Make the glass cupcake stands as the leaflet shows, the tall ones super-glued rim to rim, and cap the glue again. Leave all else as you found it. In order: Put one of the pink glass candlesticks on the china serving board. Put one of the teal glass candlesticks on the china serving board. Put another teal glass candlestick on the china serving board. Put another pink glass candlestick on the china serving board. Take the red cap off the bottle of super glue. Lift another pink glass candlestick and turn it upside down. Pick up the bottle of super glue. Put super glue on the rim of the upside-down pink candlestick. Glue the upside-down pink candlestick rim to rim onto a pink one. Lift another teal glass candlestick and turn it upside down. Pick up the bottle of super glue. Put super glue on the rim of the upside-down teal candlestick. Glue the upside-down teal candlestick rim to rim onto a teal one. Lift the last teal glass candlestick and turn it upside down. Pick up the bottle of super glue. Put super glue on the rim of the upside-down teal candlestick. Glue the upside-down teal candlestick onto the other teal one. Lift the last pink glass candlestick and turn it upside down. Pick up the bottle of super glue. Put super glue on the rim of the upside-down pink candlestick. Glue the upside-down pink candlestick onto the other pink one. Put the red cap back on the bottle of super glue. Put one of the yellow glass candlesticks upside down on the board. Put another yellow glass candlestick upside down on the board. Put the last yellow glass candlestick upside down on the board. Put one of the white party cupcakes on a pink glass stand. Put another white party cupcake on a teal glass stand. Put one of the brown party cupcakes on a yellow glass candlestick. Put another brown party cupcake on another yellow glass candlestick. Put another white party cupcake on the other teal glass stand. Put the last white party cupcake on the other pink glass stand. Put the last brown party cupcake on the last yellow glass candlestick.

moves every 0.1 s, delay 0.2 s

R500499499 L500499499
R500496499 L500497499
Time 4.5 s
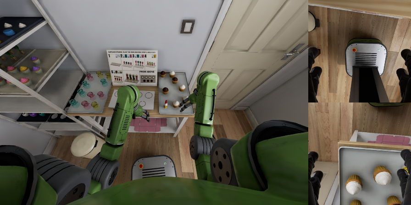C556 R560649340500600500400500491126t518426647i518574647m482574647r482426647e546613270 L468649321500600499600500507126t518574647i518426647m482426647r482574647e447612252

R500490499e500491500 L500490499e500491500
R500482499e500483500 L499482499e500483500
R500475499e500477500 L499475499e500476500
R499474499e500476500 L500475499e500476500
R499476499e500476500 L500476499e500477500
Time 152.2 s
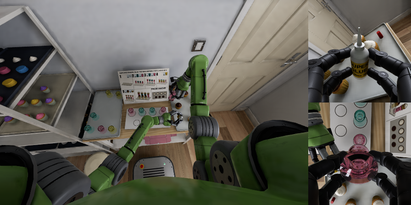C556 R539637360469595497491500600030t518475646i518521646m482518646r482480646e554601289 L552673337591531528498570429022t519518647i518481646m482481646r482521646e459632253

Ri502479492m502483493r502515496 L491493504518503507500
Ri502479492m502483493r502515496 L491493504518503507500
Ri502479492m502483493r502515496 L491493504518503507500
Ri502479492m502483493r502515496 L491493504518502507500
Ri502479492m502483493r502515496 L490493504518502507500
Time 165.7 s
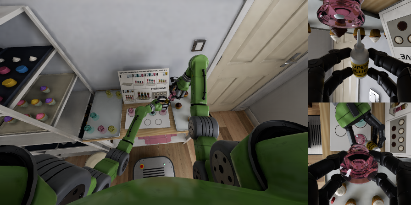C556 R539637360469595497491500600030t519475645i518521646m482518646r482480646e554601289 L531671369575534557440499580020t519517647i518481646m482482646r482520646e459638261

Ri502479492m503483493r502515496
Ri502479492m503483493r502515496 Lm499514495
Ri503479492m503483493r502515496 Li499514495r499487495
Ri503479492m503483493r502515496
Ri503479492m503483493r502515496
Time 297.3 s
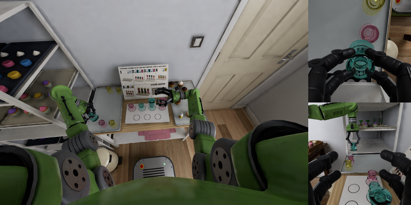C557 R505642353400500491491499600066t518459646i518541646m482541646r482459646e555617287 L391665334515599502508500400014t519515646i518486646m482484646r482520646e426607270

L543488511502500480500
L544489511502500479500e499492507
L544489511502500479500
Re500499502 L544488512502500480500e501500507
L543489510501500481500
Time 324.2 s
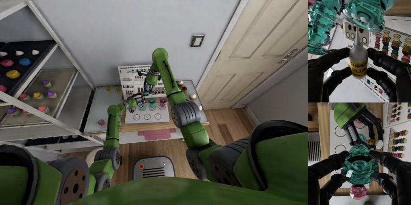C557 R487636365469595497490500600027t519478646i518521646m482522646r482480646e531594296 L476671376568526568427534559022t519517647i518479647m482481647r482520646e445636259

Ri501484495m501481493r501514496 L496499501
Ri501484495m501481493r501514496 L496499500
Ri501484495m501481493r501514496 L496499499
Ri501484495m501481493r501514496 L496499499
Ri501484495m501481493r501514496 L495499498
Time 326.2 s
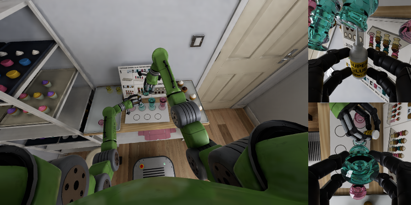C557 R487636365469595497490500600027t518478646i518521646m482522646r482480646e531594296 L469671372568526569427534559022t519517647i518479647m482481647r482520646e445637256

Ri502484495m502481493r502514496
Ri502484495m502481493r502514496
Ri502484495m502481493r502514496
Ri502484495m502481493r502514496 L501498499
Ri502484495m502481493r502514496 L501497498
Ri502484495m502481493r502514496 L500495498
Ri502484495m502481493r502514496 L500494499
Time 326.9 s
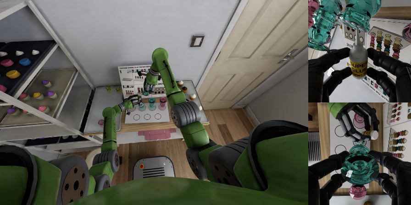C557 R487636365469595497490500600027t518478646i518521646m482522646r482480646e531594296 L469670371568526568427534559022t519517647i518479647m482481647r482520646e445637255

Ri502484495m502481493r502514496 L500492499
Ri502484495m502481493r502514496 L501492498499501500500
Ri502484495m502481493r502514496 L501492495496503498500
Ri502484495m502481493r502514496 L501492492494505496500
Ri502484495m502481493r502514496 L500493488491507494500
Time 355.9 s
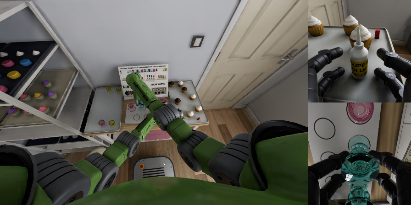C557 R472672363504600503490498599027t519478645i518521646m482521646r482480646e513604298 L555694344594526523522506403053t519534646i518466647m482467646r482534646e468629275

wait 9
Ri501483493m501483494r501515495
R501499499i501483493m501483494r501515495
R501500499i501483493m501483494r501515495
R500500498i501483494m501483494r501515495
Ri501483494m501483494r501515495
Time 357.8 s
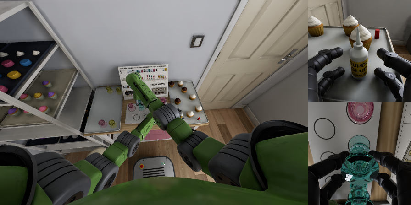C557 R471672363504600503490498599027t519478645i518521645m482521646r482480646e513604298 L555694344594526523522506403053t519534646i518466647m482467646r482534646e468629275

Ri501483494m501483494r501515495
Ri501483494m501483494r501515495
Ri501483494m501483494r501515495
Ri501483494m501483494r501515495
Rt500507498i501490497m501490497r501508498
Rt500501500i500499500m500499500r500501500
Rt500499500i500501500m500501500r500499500
Rt500499500i500502500m500501500r500498500
Rt500498500i500502500m500502500r500498500
Rt500498500i500503500m500502500r500497500
Rt500491500i500510500m500509500r500489500
Rt499485500i500518500m500517499r500481500
Rt499486500i500516500m500516500r500482500
Ri500510500m500510500r500489500
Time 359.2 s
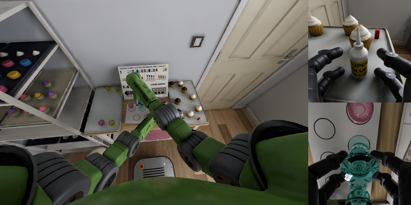C557 R471672363504600503490497599041t519470646i518528646m482528646r482472646e513604298 L555694344594526523522506403053t519534646i518466647m482467646r482534646e468629275

Rt500497501i500504501r500497501
hold
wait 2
R501498499 L499498499
R501496499 L497498498
R501493498 L494496497
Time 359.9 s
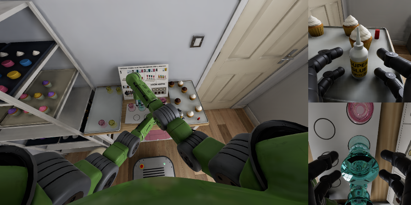C557 R471672363504600503490497599066t518459647i518541647m482541646r482459647e513604298 L555693344594526523522506403053t519534646i518466647m482467646r482534646e467629275

R500491498 L492495496
R500489499 L490493496
R500487499 L488492496
R500486499 L485490496499500500500
R500486499 L484489495
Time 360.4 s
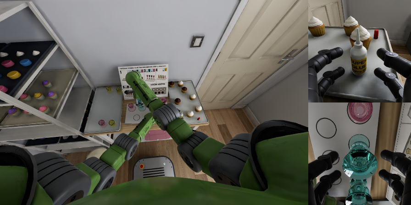C557 R472668363504600503490497599066t518459647i518541647m482541646r482459647e513602298 L551691343594526523523506403053t519534646i518466647m482467646r482534646e464630270

R502486498 L481488495498500500500
R503485498 L479486494497501501500
R505483499 L475486493497502502500
R506481500 L472486493498504503500
R508480500 L466488492499506505500
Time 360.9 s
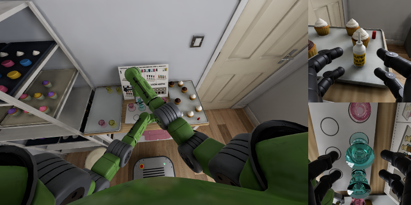C557 R472660363504600503490497599066t518459647i518541647m482541646r482459647e514599298 L541685341593529522522502402053t519534646i518466647m482467646r482534646e457629263

R509481500 L462490492499508507500
R509482499499500503500 L459491492499509508500
R510485497499500506500 L458490492499510508500
R512490497499500510500 L457491492499510508500
R514494496498500514500 L456491494499509508500
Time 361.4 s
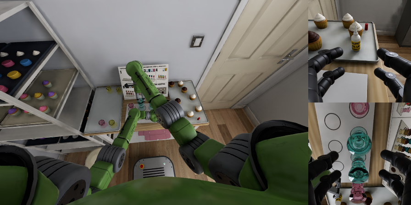C557 R476651364501600503490497599066t518459647i518541647m482541646r482459647e517596297 L521680337591539510510502401053t519534646i518466647m482467646r482534646e452625259

R515496495498500518500 L455491496499508509500
R515497495498500519500 L454490498499507509500
R515498495498500519500 L452491501500506509500
R514498496497499520500 L451492503501505509500
R514498495497499520500e522513493 L450492504500505509500e488484516
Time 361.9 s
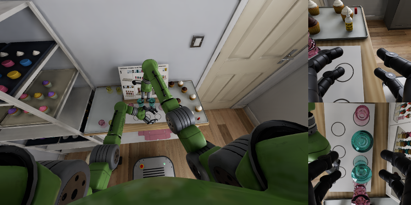C557 R482648362472596500491497600066t518459647i518541647m482541646r482459647e530602291 L497676334585552498497501400053t519534646i518466647m482466646r482534646e447620262

R514498495497500520500 L451491504500505509500
R514498495498500519500 L452491504501505509500
R514498495498500520500 L452491504501504509500
R514498494498499520500 L451491503501504509500
R513498495498499520500 L452491502501505511500
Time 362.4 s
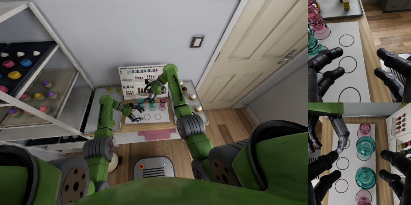C557 R489647360441580497491497600066t518459647i518541647m482541646r482459647e542608287 L471672337576565493489502401053t519534646i518466647m482466646r482534646e442613269

R513498495497500520500 L452492501502505513500
R513498495497500519500 L453492501502506514500
R513499494498500520500 L453494499503506515500
R513499494498500520500 L453496498503506517500
R513499494498499520500 L454497498503505517500
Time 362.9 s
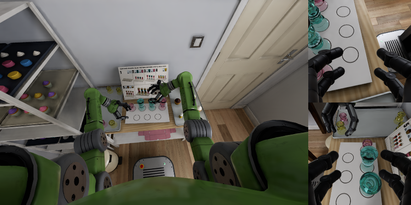C557 R496645358416554493491498600066t518459647i518541647m482541646r482459647e549612285 L445669338560579489481501402053t519534646i518466647m482466646r482534646e436608273

R514498494498499519500 L455497499503505517500
R514499494498500520500 L458499496502502517500
R513499495498500520500e505503503 L461501494501498517500e499510496
R511499495498499517500e507506508 L466505491499493516500e500507497
R509498496498499514500 L471507489497490515500
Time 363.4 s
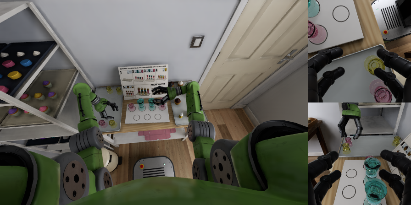C557 R502643355402520492492499600066t518459647i518541647m482541646r482459647e554615286 L421669337533594491475499403053t519534646i518466647m482466646r482534646e433609272

R507498497499499511500 L474508488497488514500
R504499497500500507500 L476508488497488514500
R502500498500500503500 L477508489497488513500
L480508491498490511500
L485511493498492509500
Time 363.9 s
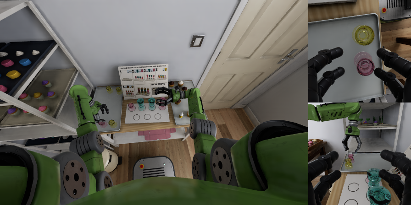C557 R505641353400500491491499600066t518459647i518541647m482541646r482459647e555616288 L404672331510599490496490401053t519534646i518466647m482466646r482534646e433611268

L490513495499495506500
L495513497500497503500
L498510499
L500507499500500501500
L501504500
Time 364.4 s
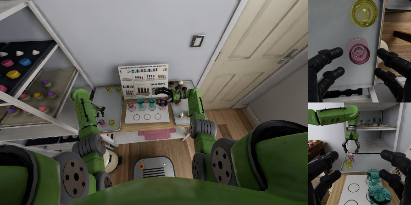C557 R505641353400500491491499600066t518459647i518541647m482541646r482459647e555616288 L397679328501599488508488401053t519534646i518466647m482466646r482534646e433615267

hold
hold
L500499499
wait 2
L500501499
L500503499
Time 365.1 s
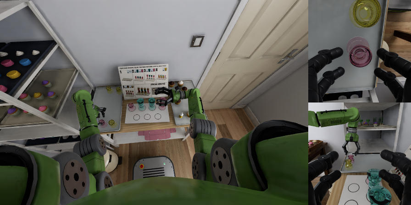C557 R505641353400500491491499600066t518459647i518541647m482541646r482459647e555616288 L397681328500599488508488401053t519534646i518466647m482466646r482534646e433615267

L500505498
L500507498
L501510497
L501512497
L500511497
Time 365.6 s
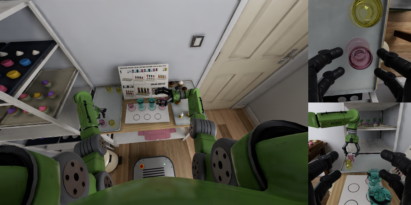C557 R505641353400500491491499600066t518459647i518541647m482541646r482459647e555616288 L397684328500599488508488401053t519534646i518466647m482466646r482534646e433617267

L500509498
L500506499
L501504499
hold
hold
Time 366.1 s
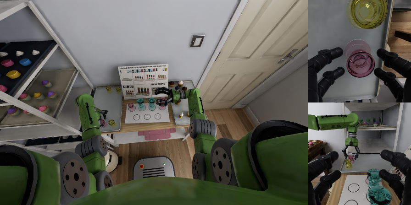C557 R505641353400500491491499600066t518459647i518541647m482541646r482459647e555616288 L397689327500599488508488401053t519534646i518466647m482466646r482534646e433618267

Le499507502
Le499507502
hold
hold
Lt499498500i500503499m500503500r500498500
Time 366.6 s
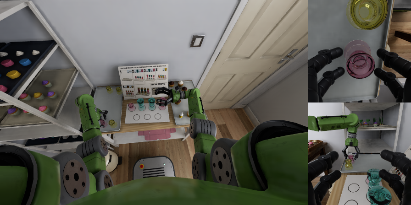C557 R505641353400500491491499600066t518459647i518541647m482541646r482459647e555616288 L397689327500599488508488401053t519534646i518466647m482467646r482534646e434620267

Lt499496500i500505499m500505500r500495500
Li500505500
Lt500496500i500504500m500505500r500495500
Lt500496500i500504500m500505500r500495500
Lt500496500i500505500m500505500r500495500
Lt500496500m500505500r500495500
Lt500496500i500504500m500505500r500495500
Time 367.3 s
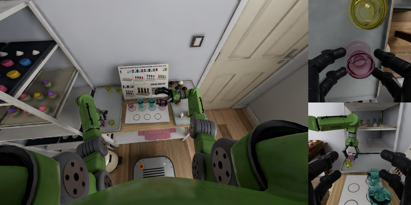C557 R505641353400500491491499600066t518459647i518541647m482541646r482459647e555616288 L397689327500599488508488401041t518528646i518472646m482473647r482527646e434620267

Lt500496500i500504500m500505500r500496500
Lt500496500i500504500m500505500r500496500
Lt500496500i500504500m500505500r500495500
Lt500501500i500504500m500505500
Li500504500m500502500r500501500
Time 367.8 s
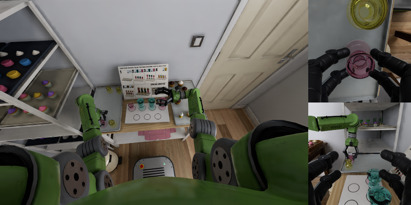C557 R505641353400500491491499600066t518459647i518541647m482541646r482459647e555616288 L397689327500599488508488401029t518523646i518478646m482480647r482521647e434620267

Li500504500m500500499r500501500
Li500504500
Li500504500m500499500
L500499499i500504500
Lt500497499i500504498m500504499r500495498
Lt500493498i500509496m500510496r500489496
Lt500490497i500514494m500514494r500484494
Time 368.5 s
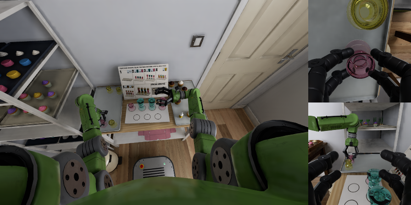C557 R505641353400500491491499600066t518459647i518541647m482541646r482459647e555616288 L397689327500599488508488401024t518524646i518484647m482481646r482521647e434620267

Lt500492498m500513496r500486496
hold
Li500512495m500511496
hold
L501497499
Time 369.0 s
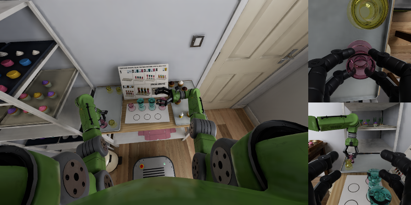C557 R505641353400500491491499600066t518459647i518541647m482541646r482459647e555616288 L397689327500599488508488401019t518520645i518485646m482484646r482518646e434620267

L500494499
L500488500
L500482501
L500477501
L500474501t500493498i500514495m500513495r500486495
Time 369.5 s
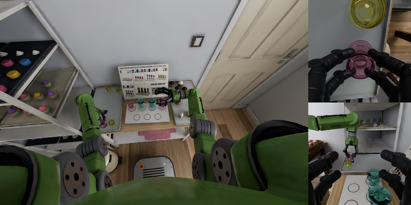C557 R505641353400500491491499600066t518459647i518541647m482541646r482459647e555616288 L397685328500599488508488401019t518520645i518485646m482484646r482518646e434618267

L501474502t500492498i500516494m500515494r500484494
L503475503500500498500t500491497i500518493m500517493r500482493
L508476504500501496500i500518492
L514477505501501493500
L523480508502502488500e497488507
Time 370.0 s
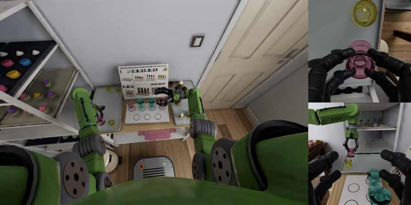C557 R505641353400500491491499600066t518459647i518541647m482541646r482459647e555616288 L398673329502599488508488401018t519519645i518485646m482485646r482518646e433612268

L529482510502503484500
L534483512503503482500
L536485513503503481500
L536485513503503481500
L535485512503503480500
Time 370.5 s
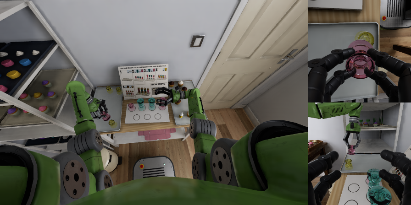C557 R505641353400500491491499600066t518459647i518541647m482541646r482459647e555616288 L413663335525596492501491400017t519518645i518485646m482485646r482518646e432605271

L536484513503503480500
Re500499501 L536485513503503480500e497495511
L536487512503502480500
L536489511503501480500
L535490510502499480500
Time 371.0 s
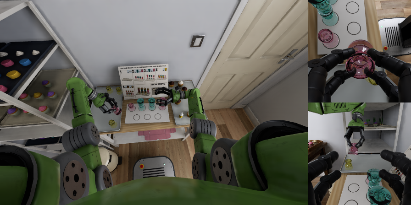C557 R505641353400500491491499600066t518459647i518541647m482541646r482459647e555616288 L433655342556583494493497400017t519518645i518485646m482485646r482518646e431600276

L535491509501498480500
L534491507501497481500
L534492505501496481500
L533493504500496480500
L533493504500496480500
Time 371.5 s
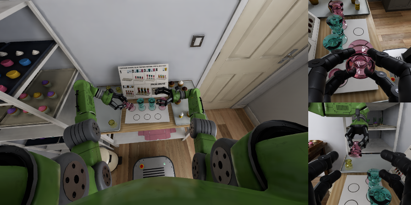C557 R505641353400500491491499600066t518459647i518541647m482541646r482459647e555615288 L452650347580559497495502400017t519518645i518486646m482486646r482518646e432600278

L534492505501496480500
L535492505501496480500
L535492504500496481500
L533493503500496481500
L529495503500496483500
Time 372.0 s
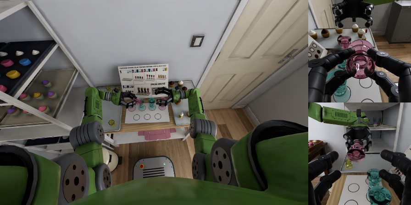C557 R505641353400500491491499600066t518459647i518541647m482541646r482459647e555615288 L470645350596528504503503400017t519518645i518486646m482486646r482518646e435605278

L524495504500497485500
L517496503500498489500
L511497502500498493500
L505498501
hold
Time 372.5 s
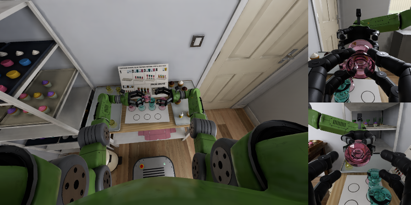C557 R505641353400500491491499600066t518459647i518541647m482541646r482459647e555615288 L483641353600503508508501400017t519518645i518486646m482486646r482518646e438609278

hold
hold
R498499498
R496499498
R493499497500501500500
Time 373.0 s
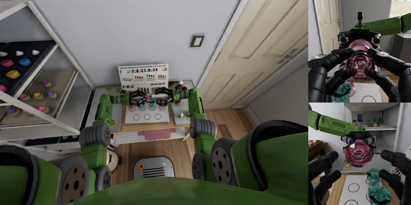C557 R505641353400500491491499600066t518459647i518541647m482541646r482459647e554615288 L484641353600501509509501400017t519518645i518486646m482486646r482518646e438609278

R490499497500502500500
R486500496
R485499496500501500500
R485499497500501500500
R486499498
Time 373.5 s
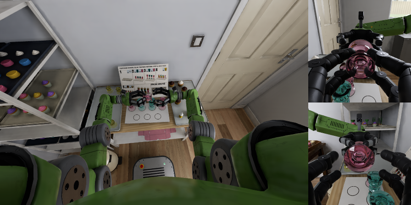C557 R499641352400500493493499600066t518459647i518541647m482541646r482459647e552617284 L484641353600501509509501400017t519518645i518486646m482486646r482518646e438609278

R488499498500501500500
R491499498
R494499498
R496499498
hold
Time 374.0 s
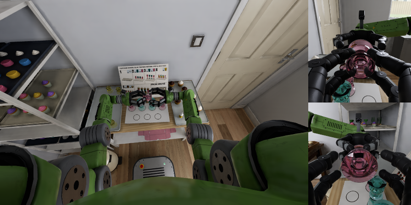C557 R493641352400500494494499600066t518459647i518541647m482541646r482459647e550618283 L484641353600501509509501400017t519518645i518486646m482486646r482518646e438609278

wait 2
Rt500505500i500495500m500495501r500505500
hold
Rt500505500i500495500
Rt500505500i500495500m500495500r500505500
Rt500506500i500495500m500495500r500505500
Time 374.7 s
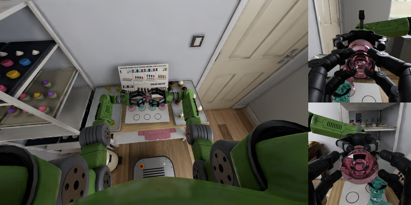C557 R493641352400500494494499600057t518464647i518537647m482537647r482463647e550618282 L484641353600501509509501400017t519518645i518486646m482486646r482518646e438609278

Rt500506500i500495500m500494500r500506500
Rt500506500i500495500m500494500r500506500
Rt500506500i500495500m500494500r500506500
Rt500506500i500494500m500494500r500506500
Rt500506500i500494500m500494500r500506500
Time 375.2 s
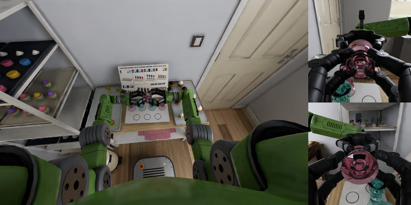C557 R493641352400500494494499600043t518472647i518531647m482530647r482470647e550618282 L484641353600501509509501400017t519518645i518486646m482486646r482518646e438609278

Rt500501500i500494500m500494500r500506500
Rt500500499i500494499m500494499r500506499
Ri500494499m500499499r500506499
Rt500505499i500496499m500495499
Rt500511497i500490497m500488496r500512496
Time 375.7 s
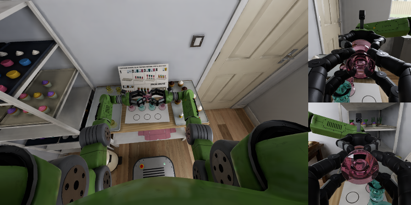C557 R493641352400500494494499600034t518474647i518523647m482524647r482477647e550618282 L484641353600501509509501400017t519518645i518486646m482486646r482518646e438609278

Rt500516495i500483494m500480493r500519493
Rt500516495i500480493m500478492r500521492
hold
Ri500482494m500480493
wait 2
R501499499500500500500 Lt500494497i500514494m500512494r500485494
Lt500503500i500500498m500499498r500498498
Lt500514502i500484501m500484501r500513501
Lt500517502i500479501m500479501r500518501
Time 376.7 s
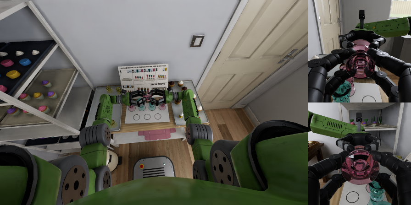C557 R493641352400501494494499600028t519478646i518521646m482522646r482480646e550618282 L484641353600501509509501400018t519519645i518485645m482485645r482518646e438609278

Lt500515501i500477501m500478501r500521501
Lt500507500i500488500m500489500r500511500
R500499499 Li500496500m500496500r500504500
hold
Lr500499500
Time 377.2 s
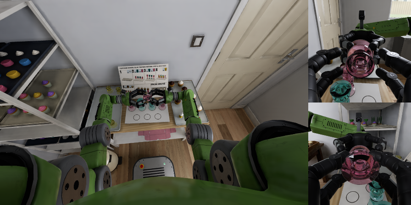C557 R493641352400501494494499600027t519478646i518521646m482522646r482480646e550618283 L484641353600501509509501400057t519536647i518464646m482464646r482536647e438609278

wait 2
R501499499 L499499498t500498500i500502500m500502500r500498500
R502499499 L497499498t500493499i500509499m500509499r500491499e499503501
R503499499 L493500498t500498500i500502500m500502500r500498500
R505499499 L489500497t500493499i500510499m500509499r500490499
R506499499 L486499497t500502501i500497501m500497501r500503501
R507499499 L485500496t500502500
R508499500 L487502494
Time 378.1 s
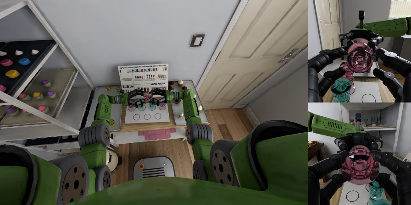C557 R495640352400501494494499600027t519478646i518521646m482522646r482480646e551617283 L480641353600501510510501400044t519531646i518470646m482470646r482529646e437609278

R508499500500500499500 L490506491500501502500m500498500
R506498501501500497500 L496512486500501504500
R504495503501500495500 L501516482500500505500
R501492506501500491500 L508520480500500505500
R499491507501500488500 L513521480500500506500
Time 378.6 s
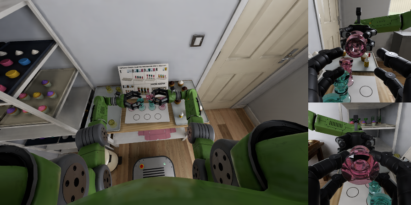C557 R498640353400504494494499600027t519478646i518521646m482522646r482480646e552616283 L475645348599505509509501400052t519534646i518466647m482466647r482534647e436610274

R497490508501500486500 L522523483499500506500
R495490508501499484500 L529523487499499505500
R491491508501499483500 L535523491500499505500
R487493507502500482500 L538524493500499505500
R483494505502500482500 L540524495500499504500
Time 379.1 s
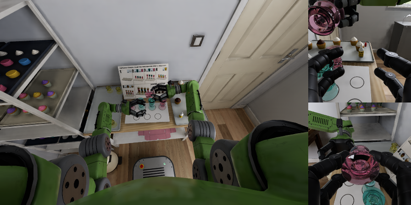C557 R497637357404528493493499600027t519478646i518521646m482522646r482480646e550611286 L486657340598514510510501400052t519534646i518466647m482466647r482534647e442614266

R479495503502500481500 L539523496500498504500
R477495503502500481500 L539522496499498504500
R476496503502500481500 L539522496499498504500
R476496503502500481500 L538520498500498503500
R476497503501500481500 L536517500500497502500
